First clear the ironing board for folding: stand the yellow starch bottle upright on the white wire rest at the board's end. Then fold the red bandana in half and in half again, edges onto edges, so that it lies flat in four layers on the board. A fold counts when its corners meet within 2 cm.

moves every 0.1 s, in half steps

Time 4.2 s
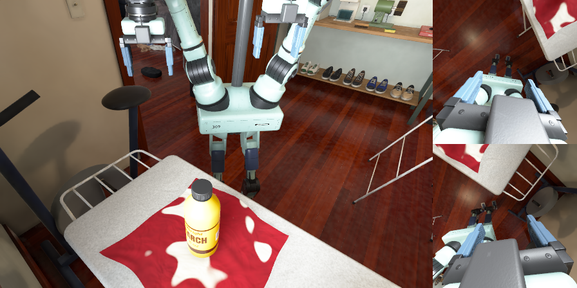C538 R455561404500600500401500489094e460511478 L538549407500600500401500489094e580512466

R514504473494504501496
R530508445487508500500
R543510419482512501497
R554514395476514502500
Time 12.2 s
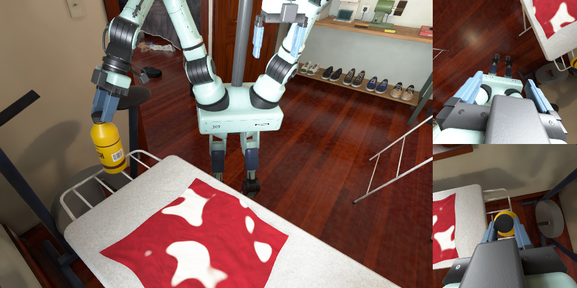C538 R419588388466584458422499563037e458512481 L538549407500600500401500489094e580512466

R500504500
R502506501
R500496500
hold
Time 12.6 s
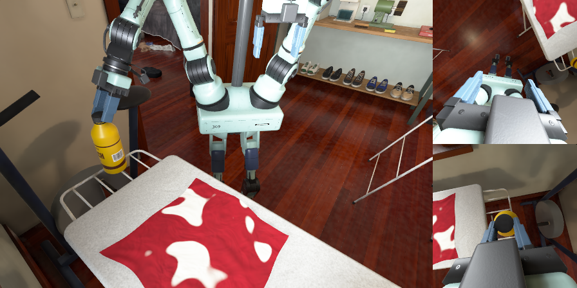C538 R420588389466584458422499563037e458512480 L538549408500600500401500489094e580512466

hold
hold
hold
hold
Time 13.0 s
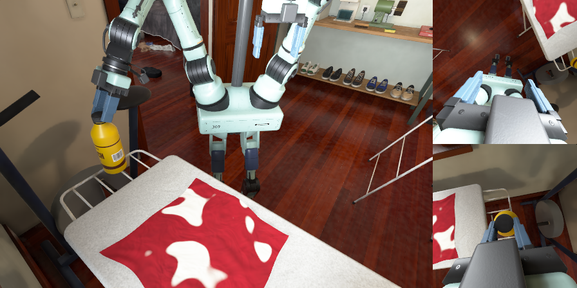C538 R419588388466584458422499563037e458512480 L538549407500600500401500489094e580512466

R500500500498500499523 L499506494498506499500
R502498501 L498512486498512496500
R503492505 L498524470498524493500
R507484508 L496536456496532492500
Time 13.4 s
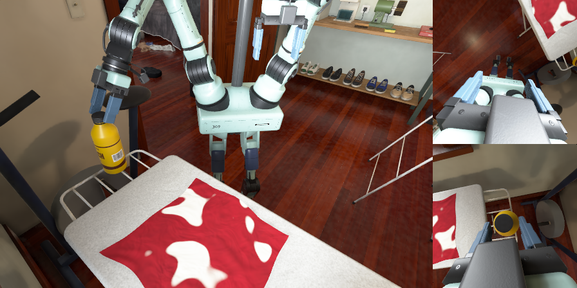C538 R419588389466584458422500563060e458512481 L538550406501600499400501492094e579512465

R514470511502498501500 L493544447495542491500
R524460511503494500500 L494548439493546489500
R540458504506486502500 L494550439493550487500
R553464491509478502500 L494552437493550487500
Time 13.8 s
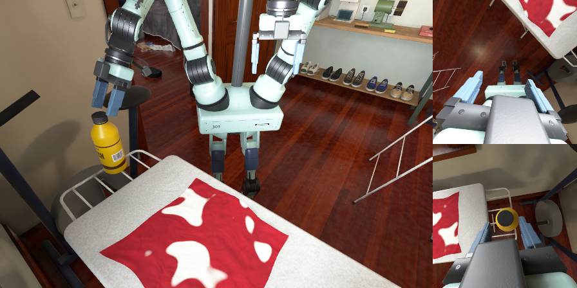C538 R423582390467584458420499561060e459511485 L537557397506600495402507517094e576514460

R567478473515468504500 L492552435493550487500
R575490459518462504500 L493552434493550487500
R581500452519456505500 L493552434493550487500
R581508452519454505492 L492552435493550487500
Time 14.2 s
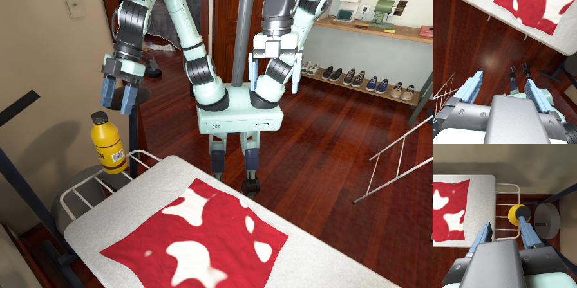C538 R433580385473587459411493544060e458512481 L536565387512599489411515542094e572517454

R579520455519454505500 L492552435493550487500
R574534457519454505491 L491550437493550487500
R569548457519454505500 L492550435493550487500
R566558458519454505492 L492552435494550488489
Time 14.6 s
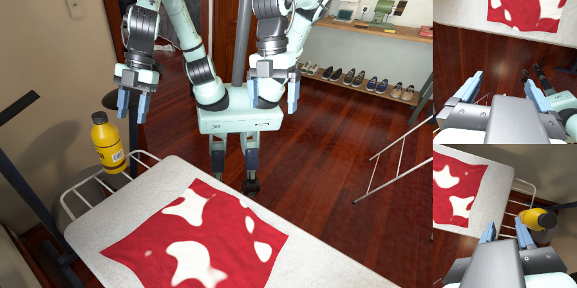C538 R444583379480590462403488523043e458512472 L535572378514597483424522562094e570521449

R564564461519454505500 L492554433494550488500
R564566461519454505492 L493554431493550489485
R562566462519452505500 L494556429491550488500
R562566462519452505491 L493556428491550488488
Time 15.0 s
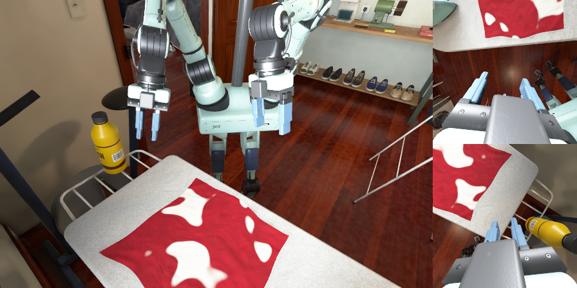C538 R455594372487594469402484493027e459515461 L533582366515596474448530580073e568525443

R562566462519454505500 L493558428493550487500
R562566462519454505492 L493558428493550487488
R562566462519454505500 L493558428493550487500
R561566464518454504489 L493558428493550487488
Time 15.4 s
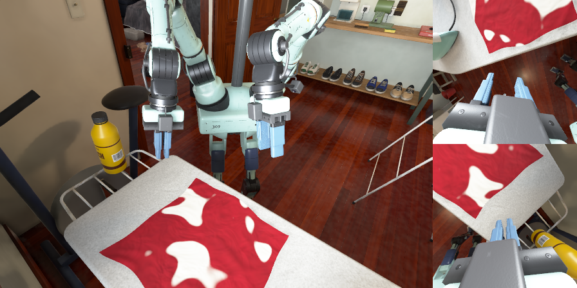C538 R465604366491597476407483467010e462519449 L532591355513593467474536590049e566531437

R561566464518454504500 L491556430493550487500
R558566464518456504500 L491558430493550487489
R554566466519456505500 L491556430491550488500
R550564468516458505500 L493558428493550489488
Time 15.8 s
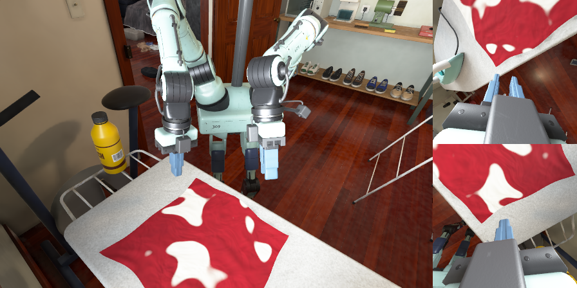C538 R474614360494599484418486444000e465526436 L531600344510591460502540592026e565538431

R547560473516462505500 L493558428493550489500
R541556476515466504500 L491558430493550487487
R532546482512472501500 L491558430493550487500
R523534487509478502500 L490558431493550487500
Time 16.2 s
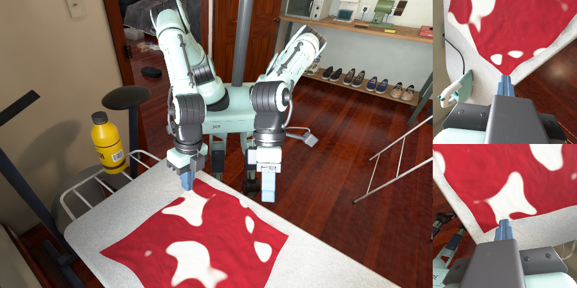C538 R481623356494599491431490428000e468533427 L529609333504589455529542586000e563548424

L491558437493550487500
R505508497 L493558441493550487500
L494556449491548488500
L496554456493546489500
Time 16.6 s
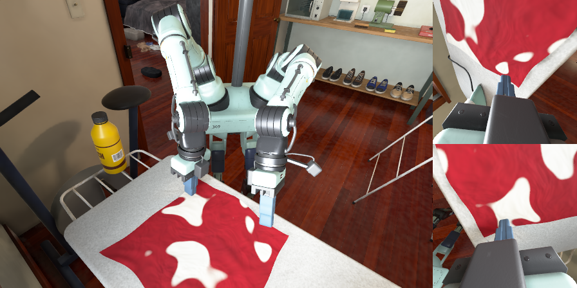C538 R482626355494600493435491424000e469535425 L528618323498588452553542574000e562559419

L496544466495538491500
L498534473495528493500
L497520485497516495500
L501510493
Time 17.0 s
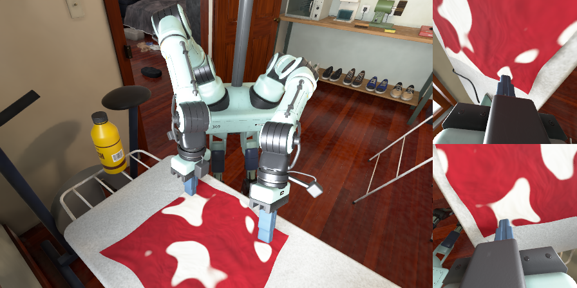C538 R482626355494600493435491424000e469535425 L528624319493586450567541562000e561567417

hold
L501500498500502500500
hold
hold
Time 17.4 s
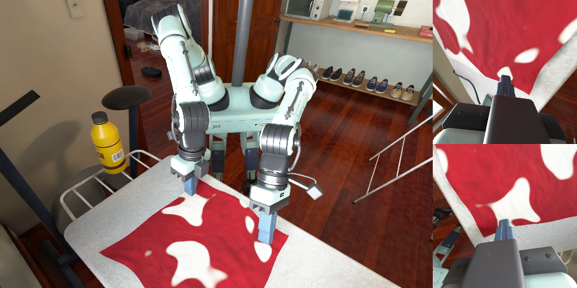C538 R482626355494600493435491424000e469535425 L528624318493586450568541561000e561567416

hold
R500502500
R500512500 L499508502
R498520499 L497518500
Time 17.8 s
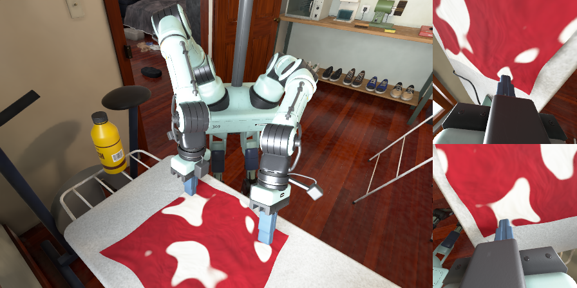C538 R482626355494600493435491424000e469536425 L528624318493586450568541560000e561567416

R498522499 L497520500
R498516499 L497516500
R500510500 L500510500
R500506503 L500508503
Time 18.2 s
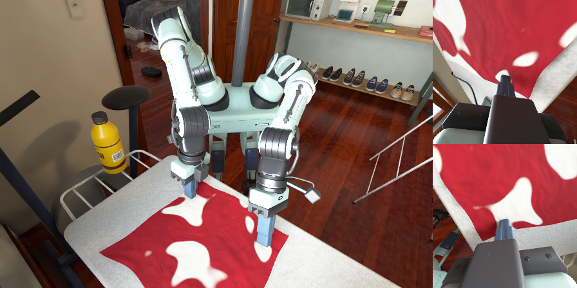C538 R482629355494600493435491424000e469537424 L527627319493586450568541560000e561568416

R501506508 L501508508
R502506520 L501506518
R503506538 L504504536
R506506558 L507506556
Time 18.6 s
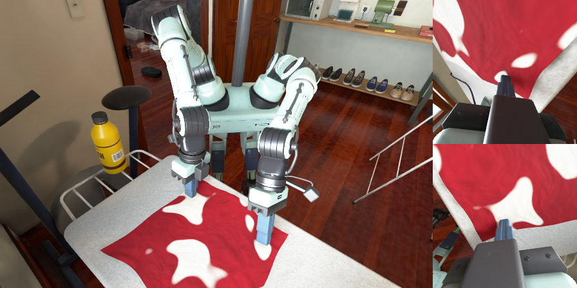C538 R482629357494600493435490424000e468535425 L527628321493586450568541560000e564565417

R508504575 L508506575
R509504586 L508506585
R508504587 L508506587
R507504582 L507506582
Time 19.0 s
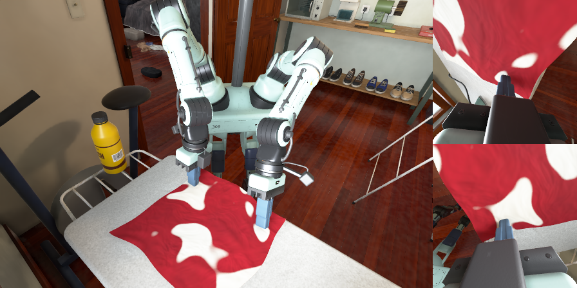C538 R484629368494600492436490424000e467529431 L529628332492586449568542560000e570551422

R507504566 L508504567
R505504549 L506504551
R502504530
hold
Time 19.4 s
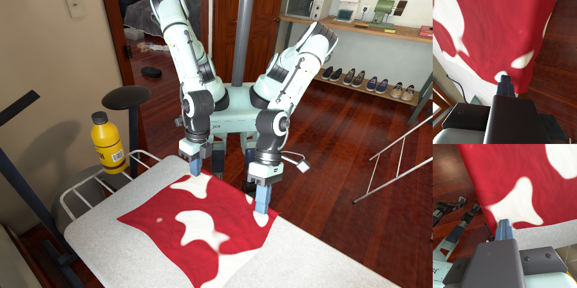C538 R485629377494600492436490424000e466525436 L530628341492586449568542560000e572544426

R501504508 L501504506
hold
hold
hold
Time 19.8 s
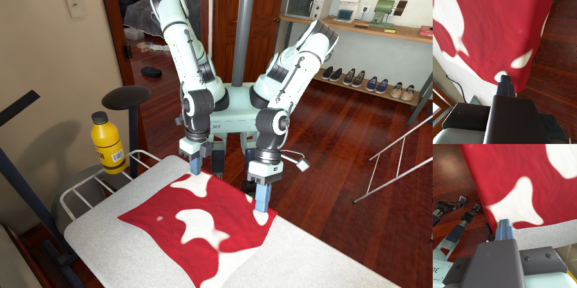C538 R485629378494600493435490424000e466525437 L530628342492586450568541560000e572543426

hold
hold
hold
hold
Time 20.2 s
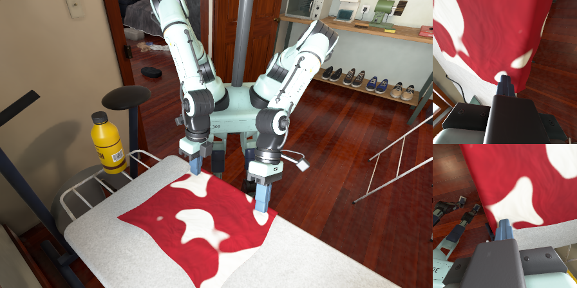C538 R485629378494600493435490424000e466525437 L530628342492586450568541560000e572543426

R498494499 L497496495
R495486491 L491488488
R482480471 L478480470505498497500
R469478448 L463478450507496495500
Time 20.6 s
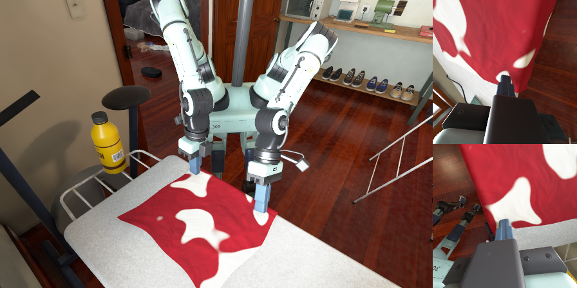C538 R484628376494600493435491424000e466525437 L529627340493586450568540561000e571545426

R457486431 L449486435509496492500
R452496425 L444496428509496492500
R458504434 L451504439508498493500
R467508449 L462510455505498497500
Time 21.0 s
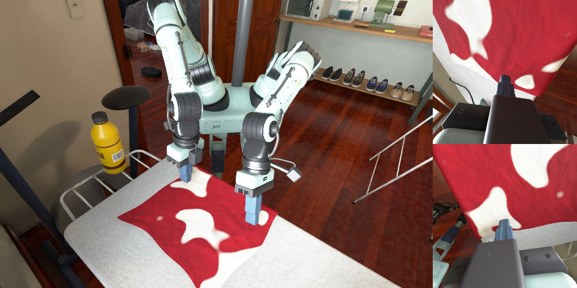C538 R477626366494600493435491424000e465529432 L521625330498589455569534564000e560558420

R479508468499500502500 L479508471
hold
hold
L498500496
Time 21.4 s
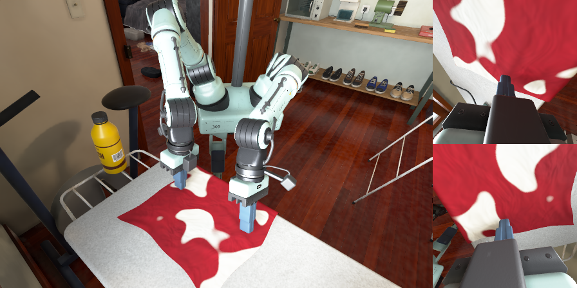C538 R474627362494600493435490424000e465532430 L518626327499590456569533565000e554566418

hold
hold
L500500500
hold
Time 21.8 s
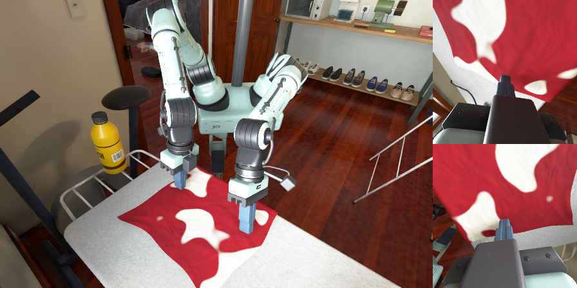C538 R474627362493600493435490424000e465532430 L518626326498590456569533565000e554566418

hold
hold
R498508499 L500506500
R500516497 L500514500
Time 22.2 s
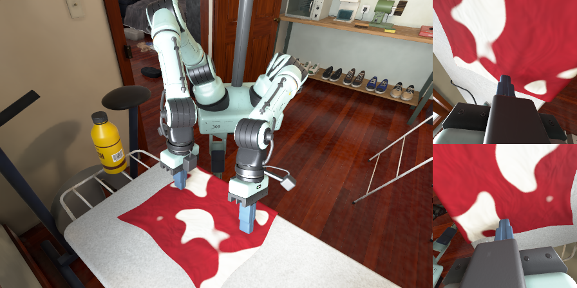C538 R474627362493600493435490424000e465532430 L518626326498590455568533565000e554566418

R500518497 L500518500
R498514499 L503516500
R500510500 L502510501
L502508501
